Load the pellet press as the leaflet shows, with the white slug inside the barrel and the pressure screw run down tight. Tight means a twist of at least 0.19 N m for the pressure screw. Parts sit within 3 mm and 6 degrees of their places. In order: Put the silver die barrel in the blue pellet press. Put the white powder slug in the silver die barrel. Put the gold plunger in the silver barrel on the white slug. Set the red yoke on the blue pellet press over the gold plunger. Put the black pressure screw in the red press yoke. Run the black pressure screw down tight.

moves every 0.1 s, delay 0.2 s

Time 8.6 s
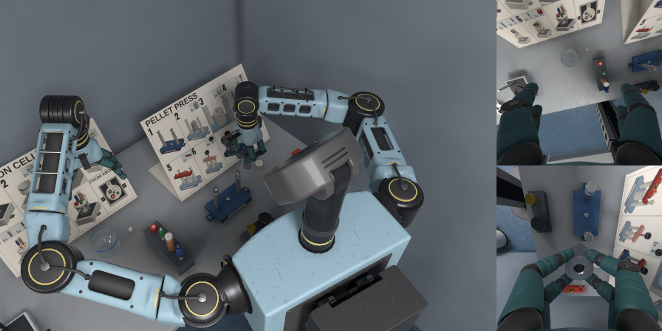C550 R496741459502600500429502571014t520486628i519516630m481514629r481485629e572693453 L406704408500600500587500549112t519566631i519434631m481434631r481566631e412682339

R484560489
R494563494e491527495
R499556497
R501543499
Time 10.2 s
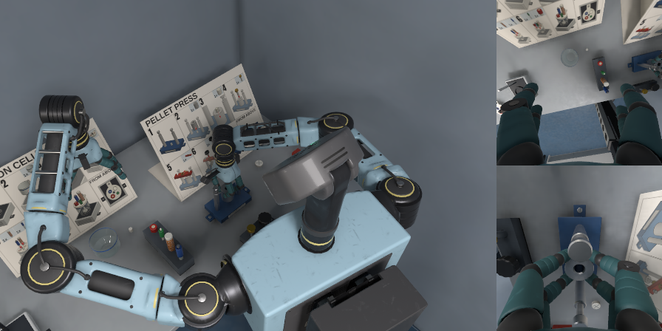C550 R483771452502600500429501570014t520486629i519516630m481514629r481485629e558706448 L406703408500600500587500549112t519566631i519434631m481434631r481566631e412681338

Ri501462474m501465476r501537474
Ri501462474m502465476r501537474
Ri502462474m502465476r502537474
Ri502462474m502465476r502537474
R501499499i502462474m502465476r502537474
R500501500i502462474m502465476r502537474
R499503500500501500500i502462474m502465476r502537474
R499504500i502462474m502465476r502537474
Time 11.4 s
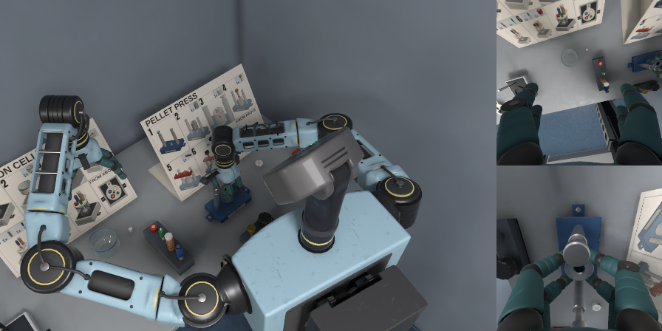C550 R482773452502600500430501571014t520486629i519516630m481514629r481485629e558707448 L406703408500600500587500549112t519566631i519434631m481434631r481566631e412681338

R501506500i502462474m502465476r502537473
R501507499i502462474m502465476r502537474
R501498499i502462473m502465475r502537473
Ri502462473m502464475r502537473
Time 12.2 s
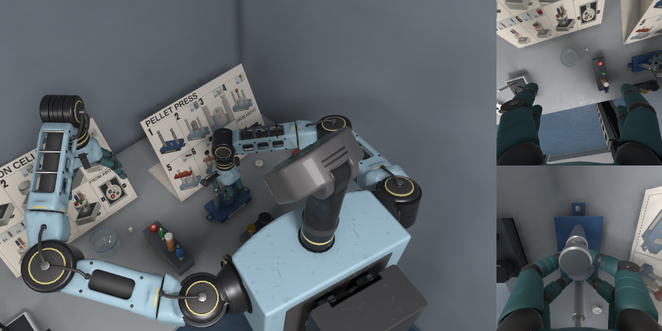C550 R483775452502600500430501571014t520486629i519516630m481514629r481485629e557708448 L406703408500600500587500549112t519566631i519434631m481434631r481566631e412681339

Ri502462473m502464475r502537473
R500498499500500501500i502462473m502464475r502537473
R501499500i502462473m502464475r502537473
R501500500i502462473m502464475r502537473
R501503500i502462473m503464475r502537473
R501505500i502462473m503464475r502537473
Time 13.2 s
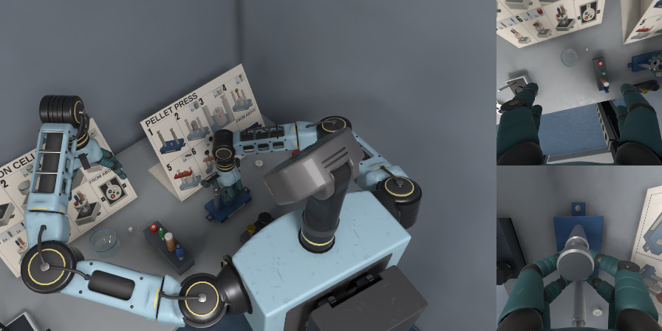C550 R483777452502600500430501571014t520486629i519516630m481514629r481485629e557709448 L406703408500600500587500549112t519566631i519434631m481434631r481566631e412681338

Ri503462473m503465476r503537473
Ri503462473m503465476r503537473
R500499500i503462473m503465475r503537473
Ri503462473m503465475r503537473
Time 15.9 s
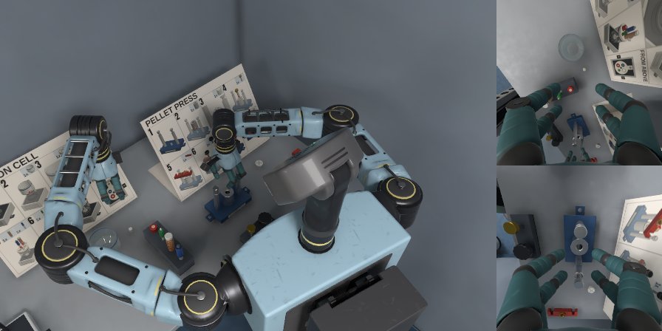C550 R484754453501600501427500568035t519474631i519525631m481526631r481474631e560701450 L407734424500600499453501588044t519528631i519468631m481468631r481532631e413685347

R568479504 L504572516501449501500t500497500i500506500m500506500r500494500
R574492504499501499500e567501504 L504575511501463501500t500495499i500506499m500506499r500494499
R576497504e570501499 L503574506501476500500t500487495i500519493m500519493r500480493
R577500504e572498493 L501566502501487500500t500495499i500508498m500508498r500492498e506530511
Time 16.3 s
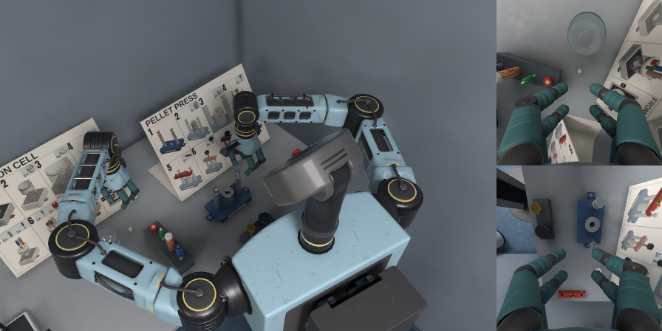C550 R500742454500600501427499569035t519474631i519525631m481526631r481474631e574695453 L407755430500600499409500542028t519521631i519477631m481477631r481523631e415692354

R578500503e572500486 L501555500t500503501i500498501m500498501r500502501e506527509
R578500502500501499500 L501539500
R577501502 L501522500
R577501502499501499500
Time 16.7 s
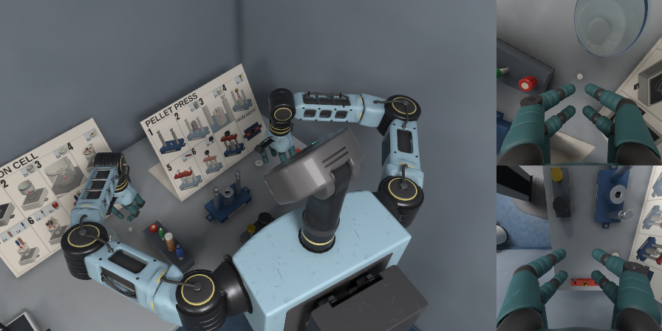C550 R524742456500600501428499569035t519474631i519525631m481526631r481474631e597695451 L408775431500600499404501527016t519517630i519485630m481485630r481515630e416700358

R576501502499501498500
R576501501
R575501501 L500500499
R574501502499501499500
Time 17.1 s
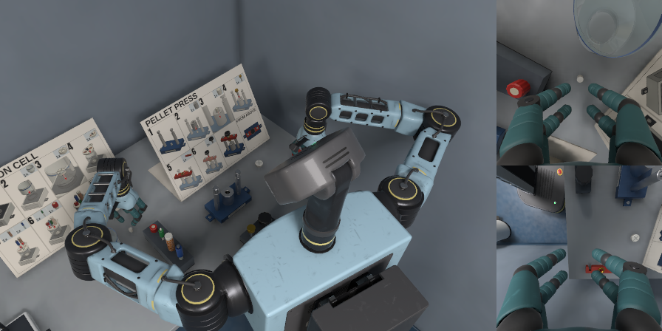C550 R547742457500600501428499570035t519474631i519525631m481526631r481474631e619695442 L408779432500600500404500527024t519520631i519480631m481480631r481519631e417703359

R572502502
R565502501
R554501500500501499500
R538500500
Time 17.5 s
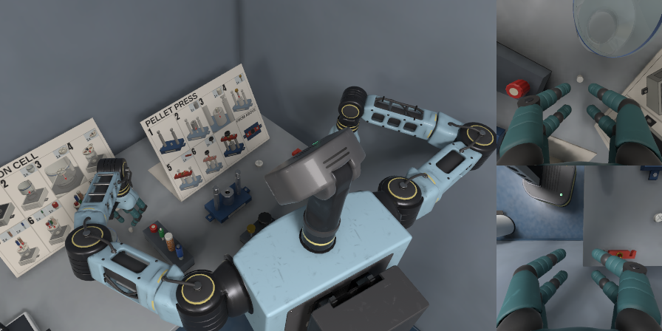C550 R570743458500600501429500570035t519474631i519525631m481526631r481474631e636695426 L408779432500600500404500527024t519520631i519480631m481480631r481520631e417703359

R522499499
hold
hold
R501500499
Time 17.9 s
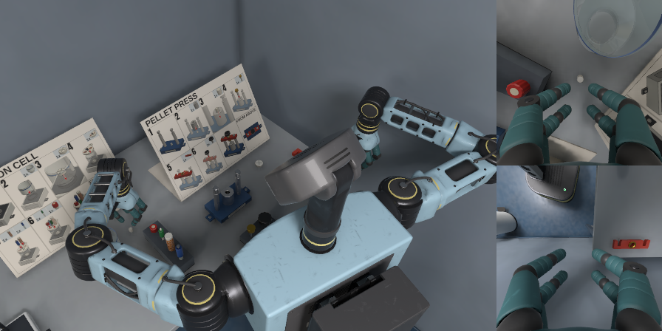C550 R581743458501600501429500571035t519474631i519525631m481526631r481474631e643694415 L408779432500600500404500527024t519520631i519480631m481480631r481520631e417703359

hold
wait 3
R499499499 L500499498
hold
hold
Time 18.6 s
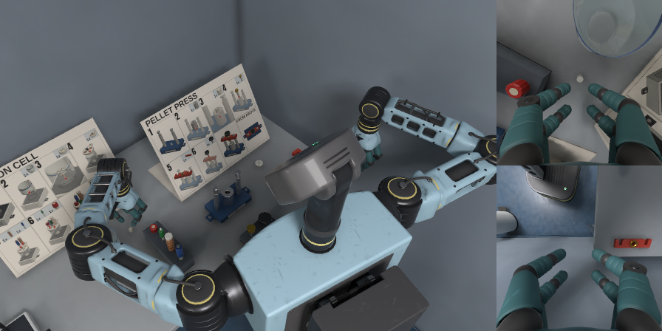C550 R582743458501600501429500571035t519474631i519525631m481526631r481474631e643694415 L408779432500600500404500527024t519520631i519480631m481480631r481520631e417703359

hold
R500500498 L500512500
L500524501
L500532501
L500530500
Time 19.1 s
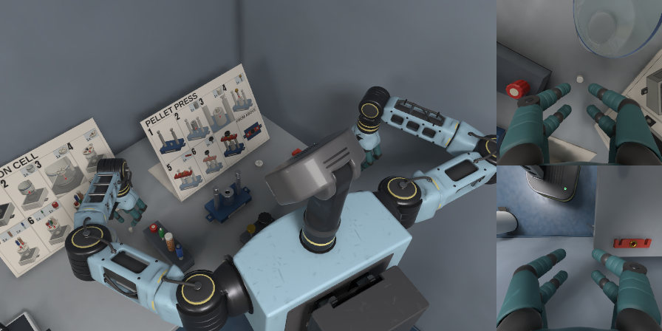C550 R582743458501600501429500571035t519474631i519525631m481526631r481474631e643694415 L408779432500600500404500527024t519520631i519480631m481480631r481520631e417704359

L500521499
L500511499
hold
L500501499
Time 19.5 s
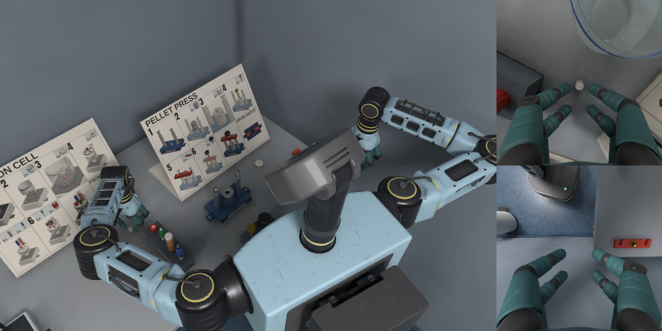C550 R582743458501600501429500571035t519474631i519525631m481526631r481474631e643694415 L408789432500600500404500527024t519520631i519480631m481480631r481520631e419708361

hold
hold
Lt500493500i500507500
Lt500492500
hold
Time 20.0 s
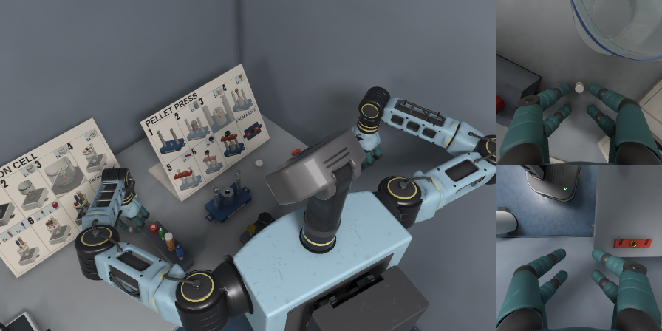C550 R582743458501600501429500571035t519474631i519525631m481526631r481474631e643694415 L408790432500600500404500527024t519520631i519480631m481480631r481520631e419709361

Li500504500
Li500502500
Li500503500
Lt500498500i500504499
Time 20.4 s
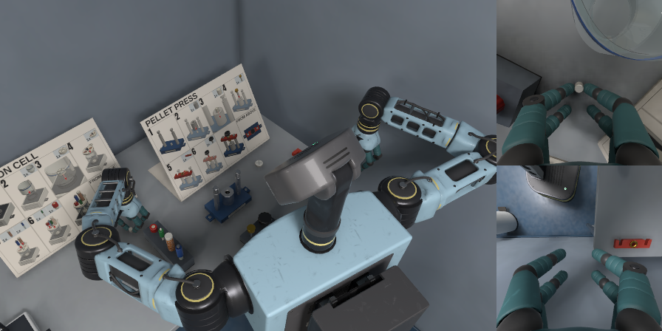C550 R582743458501600501429500571035t519474631i519525631m481526631r481474631e643694415 L408790432500600500404500527011t519513631i519486631m481480631r481520631e419709361

Li500505499
Lt500497500i500505498
hold
Lt500497499i500505497
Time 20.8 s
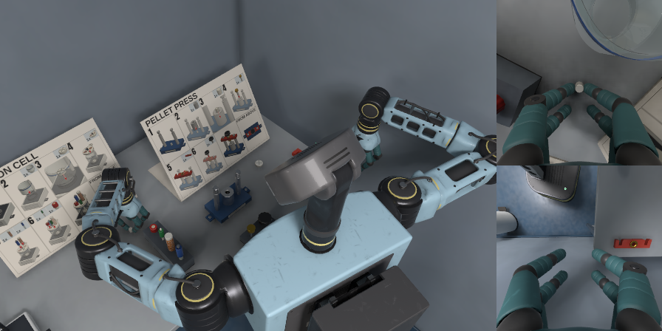C550 R582743458501600501429500571035t519474631i519525631m481526631r481474631e643694415 L408790432500600500404500527009t519513631i519487632m481480631r481520631e419709362

hold
hold
L500486499
L500471500
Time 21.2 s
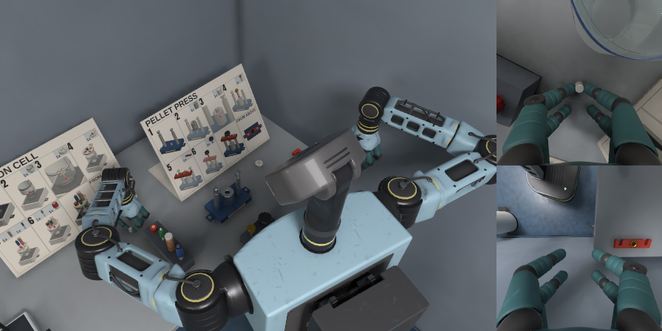C550 R582743458501600501429500571035t519474631i519525631m481526631r481474631e643694415 L408790432500600500404500527009t519513632i519488631m481480631r481520631e419709362

R500499499 L500451500
L501438499
L504429499
L509426500500501500500
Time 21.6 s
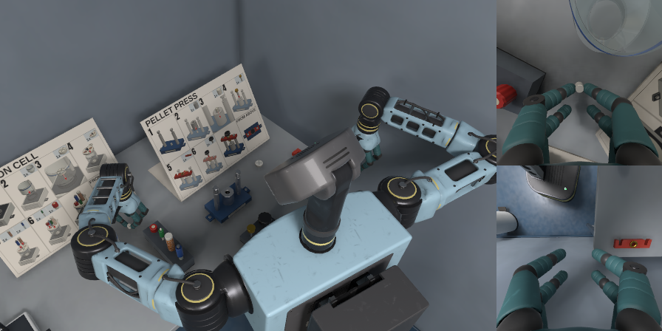C550 R582743458501600501429501571035t519474631i519525631m481526631r481474631e643694415 L407783432500600500404500527009t519513632i519488630m481480631r481520631e418705360

L520429504500504500500
L533437509500507500500
L549453514499510500500
L561469518499512500500e513485522
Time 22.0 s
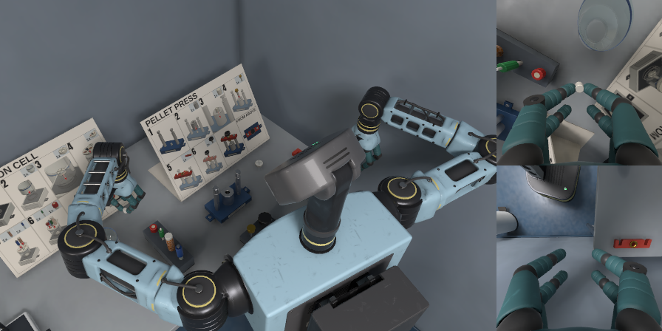C550 R582743458501600501429500571035t519474631i519525631m481526631r481474631e643694415 L410761433500600501404499528009t519513632i519488630m481480631r481520631e416697357

L568483520499513500500e517489528
L572491521500514499500
L573496521500514499500
L573498522500515499500
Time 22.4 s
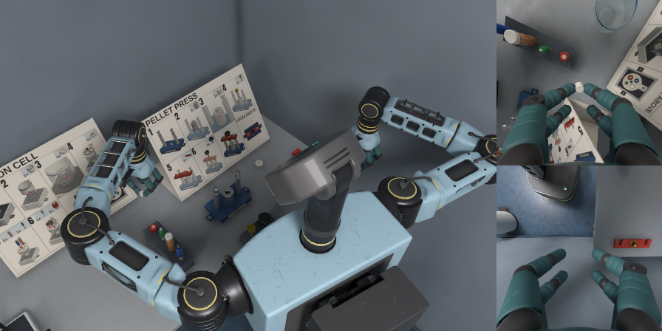C550 R582743458501600501429501571035t519474631i519525631m481526631r481474631e643694415 L426749438499600500408499539009t519513632i519488630m481480631r481520631e419691362

L574500522500515499500
L574501522500515500500
L575502521500514500500
L575503520501514500500
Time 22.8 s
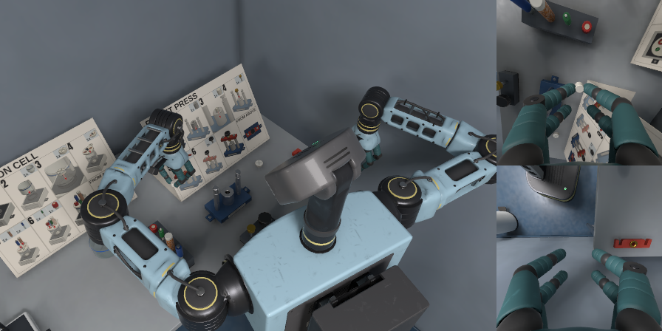C550 R582743458501600501429501571035t519474631i519525631m481526631r481474631e643694415 L449748446500600500415500553009t519513632i519488630m481480631r481520631e427690373

L572511518501513499500
L566523516501512499500
L550541512501509499500
L533555508501506499500
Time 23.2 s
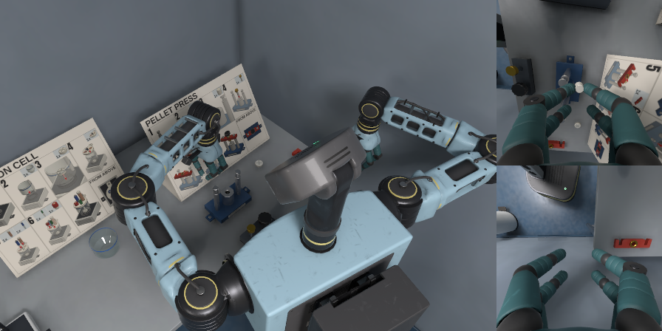C550 R582743459501600501429501571035t519474631i519525631m481526631r481474631e643694415 L472749453499600500424500565009t519513632i519488630m481480631r481520631e439691385

L516556503
L505547501
L499530499501501500500
L498516498
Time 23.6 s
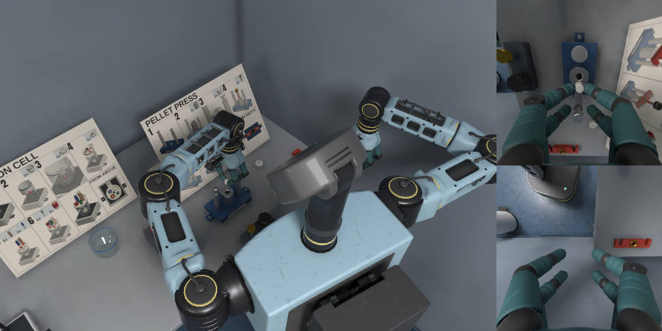C550 R582743459501600501429500571035t519474631i519525631m481526631r481474631e643694415 L485764457500600499430500571009t519513632i519488630m481480631r481520631e450698390

hold
hold
hold
hold
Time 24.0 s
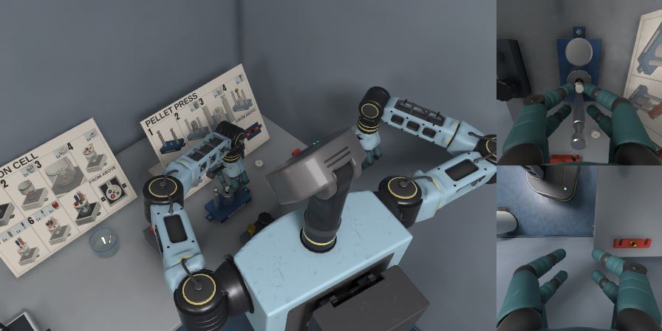C550 R582743458501600501429500571035t519474631i519525631m481526631r481474631e643694415 L486771457500600500430500572009t519513632i519488630m481480631r481520631e451702390

hold
hold
hold
L499499499
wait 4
L499500497
L498501497
L498503497
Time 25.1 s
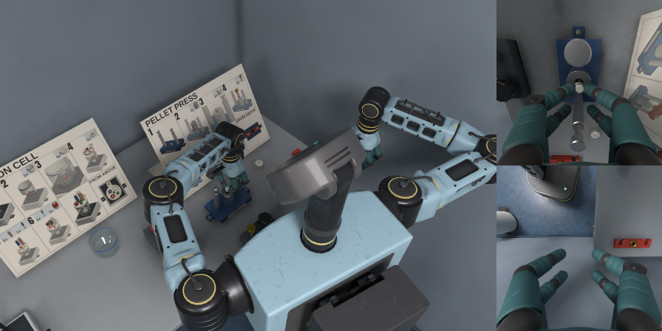C550 R582743458501600501429500571035t519474631i519525631m481526631r481474631e643694415 L485771457500600500430500572009t519513632i519488630m481480631r481520631e451702390

L499504497
hold
L500502498
hold
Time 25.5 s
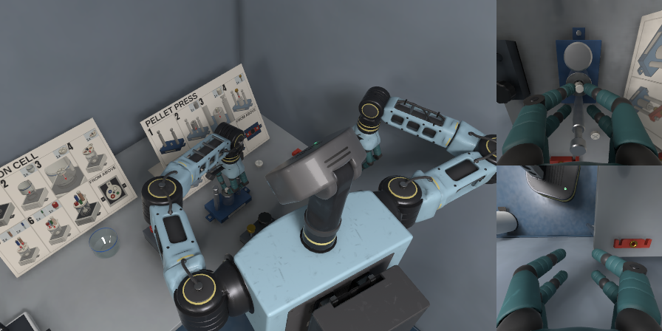C550 R582743458501600501429500571035t519474631i519525631m481526631r481474631e643694415 L485772457500600500430500572009t519513632i519488630m481480631r481520631e450703390

hold
hold
R488500492500487500500t500497500i500504500m500503500r500497500 Lt500500499i500500501
R474501485500472500500 L500498499t500500499i500500501
R457502476500454499500 L499486499t500501500i500499500m500499500r500501500
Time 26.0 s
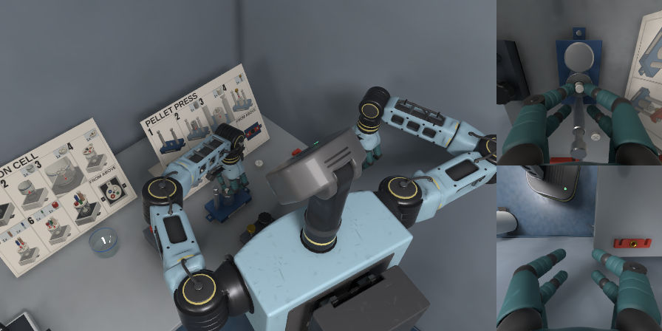C550 R582743458501600501429500571035t519474631i519525631m481526631r481474631e643694415 L485773456500600500430500572009t519513632i519488630m481480631r481520631e450703390

R444503471500442499500 L499470499t500503500i500497499m500496500r500504500
R437503466500434500500 L498452499t500505500i500495499m500494500r500506500
R434502464500430501500e461504549 L498439498t500510500i500491500
R433503465499428501500 L493434491t500508500m500499500r500501500
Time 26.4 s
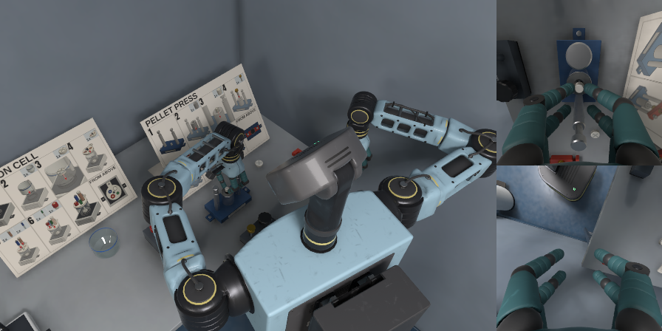C550 R572744453502600501408501538041t519471631i519529631m481529631r481471631e639695422 L485770457500600500430500572012t519514631i519486631m481479631r481521631e450701390

R433503466499427501500e443501551 L486437480t500505500m500501500
R432503465500427500500 L475452467
R432501463500427501500 L465468455r500499500
R431501462500427501500 L457483446
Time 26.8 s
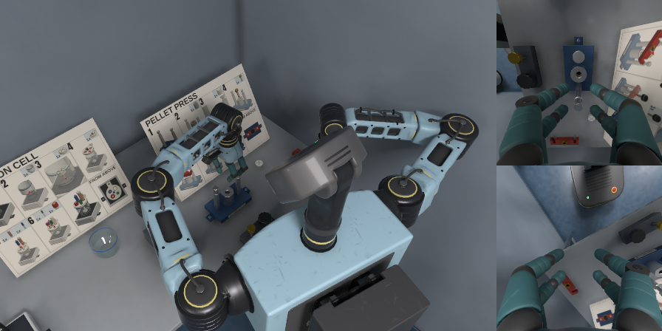C550 R552745444501600501407501464042t519471631i519529631m481529631r481471631e625696437 L483751455500600501430499572029t519523631i519478631m481476631r481524631e445692388

R430502463500427501500e420502530 L454491440e447493450
R430503464500428501500e418501522 L453497438e451496446
R432504466500428501500 L453501438
R434511467500429501500 L453502439
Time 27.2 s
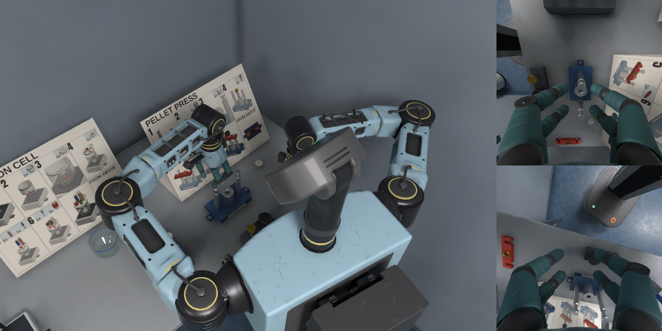C550 R530746434500600501461501408042t519471631i519529631m481529631r481471631e603697450 L472743441500600502430499572030t519523631i519477631m481477631r481523631e430688376

R438520468500433501500 L454502440
R447535473500443501500 L453501441
R459546478500456501500 L453501441
R475548486500472501500 L453501441
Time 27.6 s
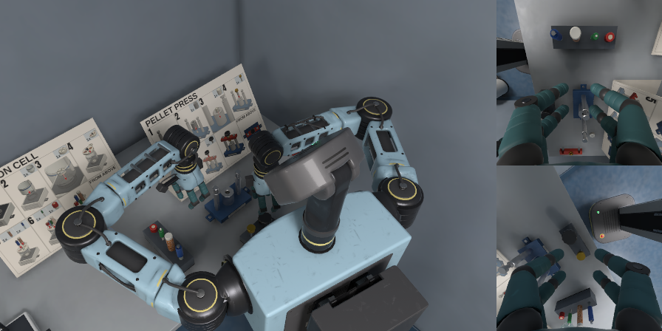C550 R508749425499600500536500407042t519471631i519529631m481529631r481471631e577698453 L457743422500600502430499572030t519523631i519477631m481477631r481523631e416688357

R488543492500484502500 L454501441
R496529497 L455501440
L455501440
L455499439
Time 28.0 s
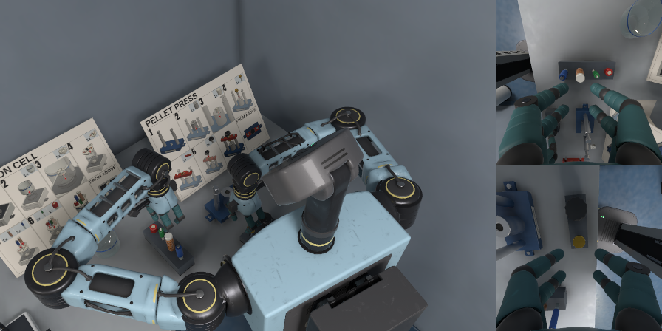C550 R497762419500600499569500428042t519471631i519529631m481529631r481471631e565705451 L442743404500600502430499572030t519523631i519477631m481477631r481523631e410690334

R502502500 L454498439
L457498440
L461499443
L468500452
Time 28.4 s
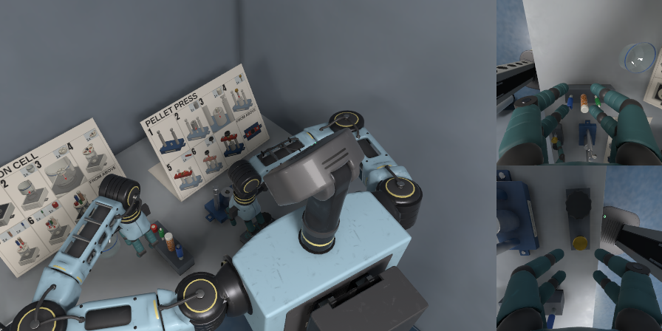C550 R496766418498600499571501429042t519471631i519529631m481529631r481471631e565707450 L427743385500600501430499572030t519523631i519477631m481477631r481523631e411694311

L476500464
L485500477
hold
hold
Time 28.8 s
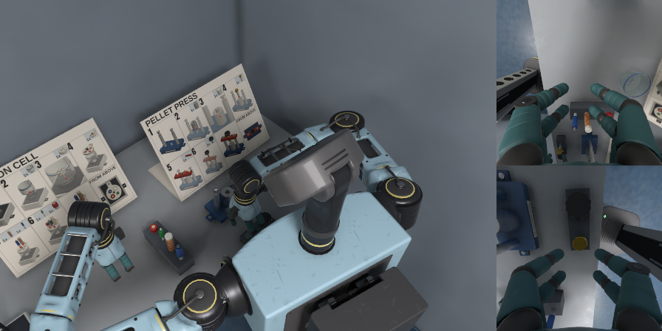C550 R496767418498600499571501429042t519471631i519529631m481529631r481471631e566707451 L416743370500600501430499572030t519523631i519477631m481477631r481523631e418696294

hold
hold
hold
hold
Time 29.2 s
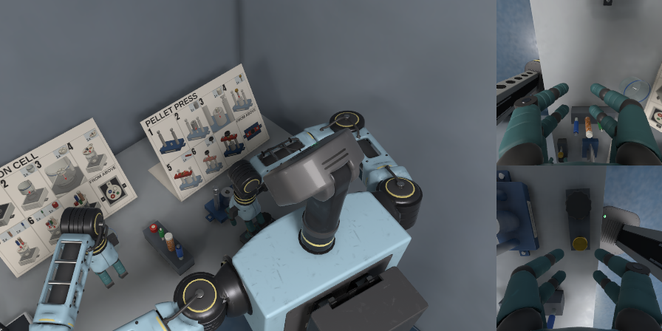C550 R496767419498600499570501429042t519471631i519529631m481529631r481471631e566707451 L414743367500600500430500572030t519523631i519477631m481477631r481523631e420696291

hold
R502500500e499497500 L503499501
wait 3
R502499500
hold
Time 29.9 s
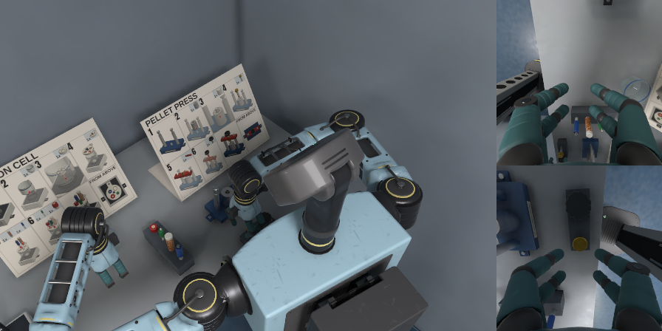C550 R496767419498600499570501429042t519471631i519529631m481529631r481471631e566706451 L414743367500600500430500572030t519523631i519477631m481477631r481523631e420696291

hold
R503509500
R503519499
R504525499
R503524500
R503517500500500500500
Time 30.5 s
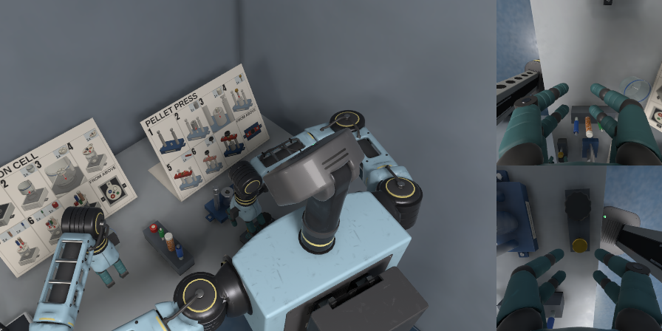C550 R497769419498600499570501429042t519471631i519529631m481529631r481471631e566707451 L414743367500600500430500572030t519523631i519477631m481477631r481523631e420696292

hold
hold
hold
hold
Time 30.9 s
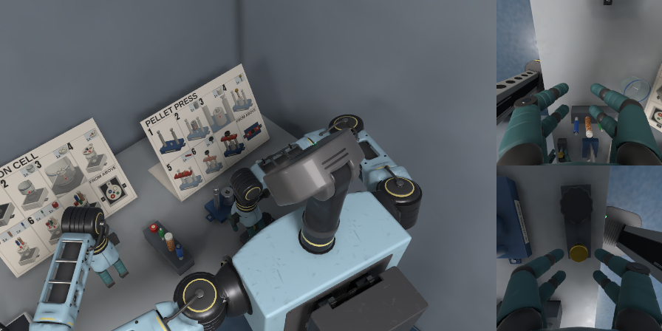C550 R497775419499600499570500429042t519471631i519529631m481529631r481471631e566710450 L414743367500600500430500572030t519523631i519477631m481477631r481523631e420696292

Rt500509500i500492500
Rt500511500i500489500
hold
hold
Ri500497500
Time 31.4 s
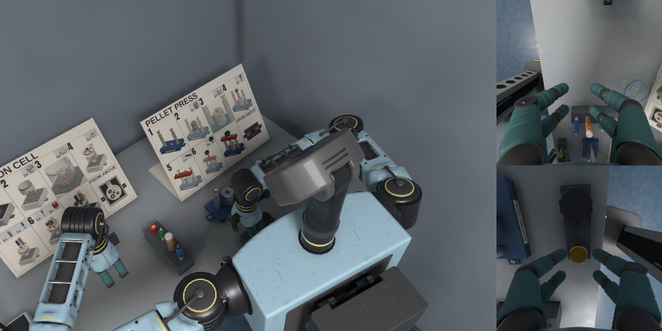C550 R497775419499600499570500429030t519477631i519524631m481529631r481471631e566710450 L414743367500600500430500572030t519523631i519477631m481477631r481523631e420696291

Rt500502499i500495500
Rt500503499i500493500
Rt499504499i500492500
Rt499505498i500491499
Rt499506499i500491498
Rt500507498i500491496
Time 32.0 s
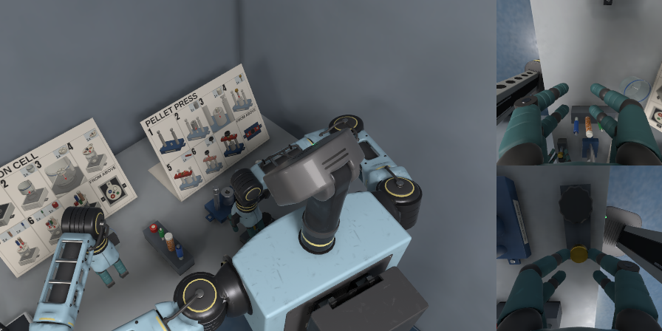C550 R497775419499600499570500429022t519481631i519519632m481529631r481471631e566710450 L414743367500600500430500572030t519523631i519477631m481477631r481523631e420696292

hold
hold
R501489500
R502478500
R502467500
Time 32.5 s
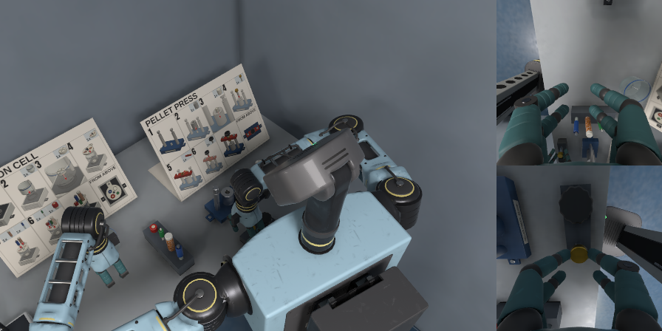C550 R497775419499600499570500429021t518481631i519519632m481529631r481471631e566710450 L414743367500600500430500572030t519523631i519477631m481477631r481523631e420696292

R502459500
R500448499
R498437500
R495431505e495466502
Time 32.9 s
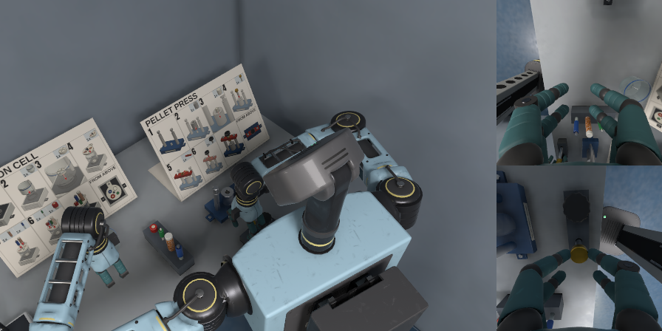C550 R498767419498600499570501429021t518481631i519519632m481529631r481471631e567707451 L414743367500600500430500572030t519523631i519477631m481477631r481523631e420696291

R492430513
R486440528
R479455543
R475476555
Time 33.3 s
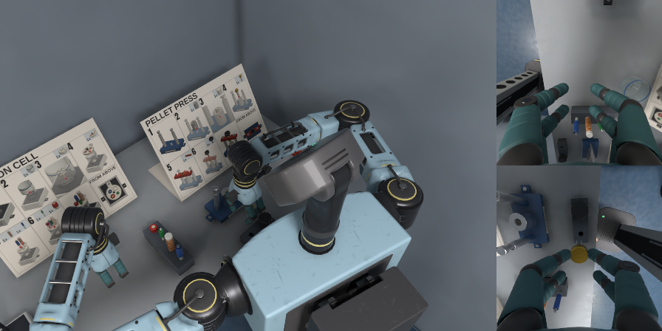C550 R496747420498600500570501429021t518482631i519519632m481529631r481471631e566697451 L414743367500600500430500572030t519523631i519477631m481477631r481523631e420696292

R473496559
R476520552
R480538540e487514496
R488545525
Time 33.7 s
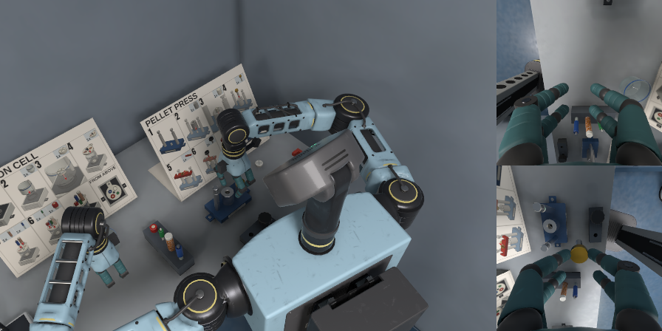C550 R488737435499600499571500429021t518481631i519519632m481529631r481471631e563693451 L414743367500600500430500572030t519523631i519477631m481477631r481523631e419697292

R495541514
R500529506
R502516502
hold
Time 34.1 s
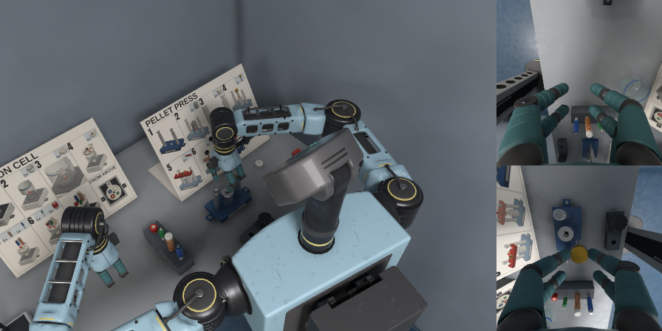C550 R483748445499600498571499429021t518481631i519519632m481529631r481471631e560697450 L414743367500600500430500572030t519523631i519477631m481477631r481523631e420696291

hold
hold
hold
R498501504
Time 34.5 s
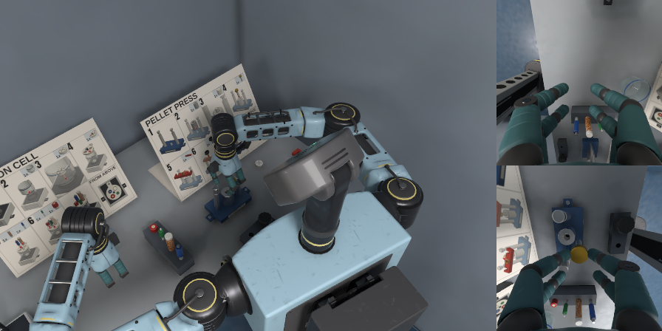C550 R483753446499600499571500429021t518481631i519519632m481529631r481471631e560699450 L414743367500600500430500572030t519523631i519477631m481477631r481523631e420696291

R495503509
R490505513500500499500
R488507515
R490510514
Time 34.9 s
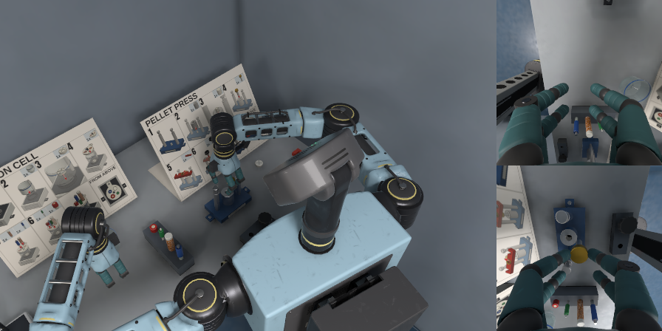C550 R482753448499600499570500429021t518481631i519519632m481529631r481471631e559699450 L415743367500600500430500572030t519523631i519477631m481477631r481523631e420696291

R494513510500500500500
R498513505
R500510502
R501506501
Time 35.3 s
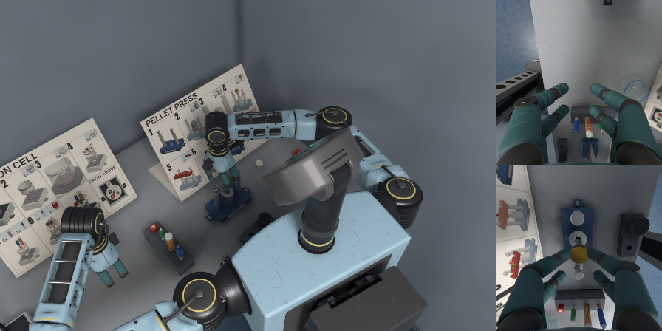C550 R478757452500600499571499429021t518481631i519519632m481529631r481471631e555701448 L414743367500600500430500572030t519523631i519477631m481477631r481523631e420696291

hold
hold
hold
R502499499
